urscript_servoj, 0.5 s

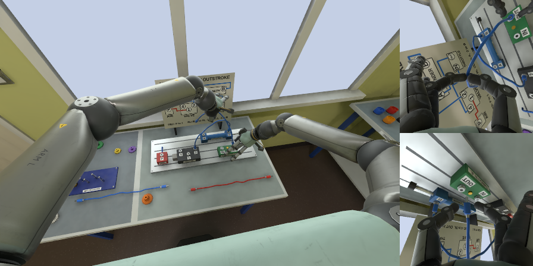R joints 45 55 -70 81 -41 -2 -39, 592 -298 113, 34 39 -85, -76 64 -1, 29, tips 0 -24 144, 23 103 129, 0 23 146, -23 100 131. L joints 81 -5 -96 60 -45 -21 109, 682 -202 289, 49 -38 -79, -62 49 -62, 0, tips 0 11 129, 23 -82 143, 0 -7 131, -23 -82 143. Torso joints 927. Base. Camera 131 -16 846, 61 -11 -79, -18 -98 0
servoj([0.7839, 0.9610, -1.2135, 1.4055, -0.7151, -0.0428, -0.6788]) # right
rq_move(197) # right
set_thumb([0.000, -0.024, 0.144]) # right
set_index([0.023, 0.103, 0.129]) # right
set_middle([0.000, 0.023, 0.146]) # right
set_ring([-0.023, 0.100, 0.131]) # right
servoj([1.4170, -0.0905, -1.6835, 1.0499, -0.7813, -0.3620, 1.9021]) # left
rq_move(255) # left
set_thumb([0.000, 0.011, 0.129]) # left
set_index([0.023, -0.082, 0.143]) # left
set_middle([0.000, -0.007, 0.131]) # left
set_ring([-0.023, -0.082, 0.143]) # left
set_torso([0.927])
set_base([0.000, 0.000, 0.0000])

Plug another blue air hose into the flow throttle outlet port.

servoj([0.7994, 0.9366, -1.2150, 1.3866, -0.7327, -0.0495, -0.6748]) # right
rq_move(199) # right
set_thumb([0.000, -0.023, 0.145]) # right
set_index([0.023, 0.102, 0.129]) # right
set_middle([0.000, 0.022, 0.147]) # right
set_ring([-0.023, 0.104, 0.128]) # right
set_thumb([0.000, 0.008, 0.127]) # left
set_middle([0.000, 0.000, 0.127]) # left
set_base([0.000, 0.000, 0.0001])
